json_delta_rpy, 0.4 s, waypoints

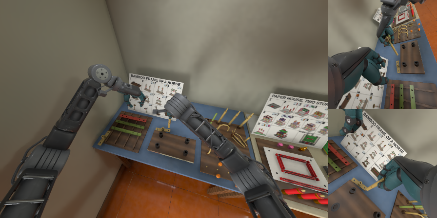R 607 6 228, 1 -1 -100, 100 8 1, 6, tips 15 34 125, 24 54 125, 7 56 126, -10 41 61. L 621 193 280, -1 0 -100, -35 94 0, 36, tips 15 -21 124, 24 -72 125, 6 -72 125, -10 -40 66. Base. Camera 237 7 715, 64 6 -76, 9 -100 0

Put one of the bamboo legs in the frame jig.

{"right": {"position": {"x": -24.3, "y": 52.3, "z": -31.2}, "rotation": {"roll": 0.2, "pitch": 0.2, "yaw": 0.1}, "grip": 0.00, "thumb": {"thumb_x": -1.2, "thumb_y": 5.0, "thumb_z": -1.2}, "index": {"index_x": -0.2, "index_y": -0.7, "index_z": -0.2}, "middle": {"middle_x": -0.4, "middle_y": -3.5, "middle_z": -1.3}, "ring": {"ring_x": 0.0, "ring_y": 0.0, "ring_z": -0.1}}, "left": {"position": {"x": -0.3, "y": 0.6, "z": 0.3}, "thumb": {"thumb_x": 0.0, "thumb_y": -0.7, "thumb_z": -0.5}, "index": {"index_x": 0.0, "index_y": -0.2, "index_z": 0.0}, "middle": {"middle_x": 0.0, "middle_y": 0.7, "middle_z": -0.3}, "ring": {"ring_x": 0.0, "ring_y": 0.4, "ring_z": 0.0}}}
